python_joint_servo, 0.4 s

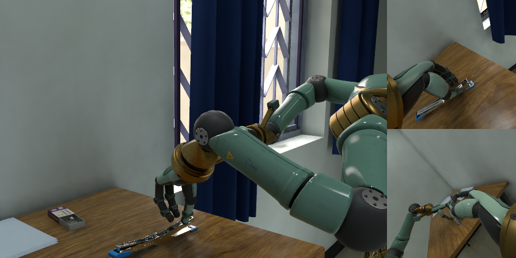R joints 100 7 60 94 79 -31 -73, 310 188 132, -64 77 1, 77 64 0, 0, tips 28 65 79, 24 92 102, 4 33 54. L joints 136 122 67 119 -92 -75 3, 307 372 34, 6 -20 -98, -100 1 -6, 12, tips 13 -27 104, 20 -51 105, 5 -52 105. Torso joints 545. Camera -118 864 291, 62 -77 -16, -78 -62 0
right.servo_j([1.739, 0.120, 1.044, 1.645, 1.371, -0.547, -1.267])
right.gripper.move(0.000)
right.move_thumb(0.028, 0.065, 0.079)
right.move_index(0.024, 0.092, 0.102)
right.move_middle(0.004, 0.033, 0.054)
left.servo_j([2.371, 2.127, 1.166, 2.070, -1.600, -1.307, 0.047])
left.gripper.move(0.012)
left.move_thumb(0.013, -0.027, 0.104)
left.move_index(0.020, -0.051, 0.105)
left.move_middle(0.005, -0.052, 0.105)
torso.move(0.545)

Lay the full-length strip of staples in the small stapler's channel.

right.move_thumb(0.028, 0.066, 0.079)
left.servo_j([2.385, 2.099, 1.247, 2.052, -1.551, -1.365, 0.054])
left.gripper.move(0.019)
left.move_thumb(0.013, -0.023, 0.104)
left.move_index(0.020, -0.057, 0.105)
left.move_middle(0.005, -0.056, 0.105)
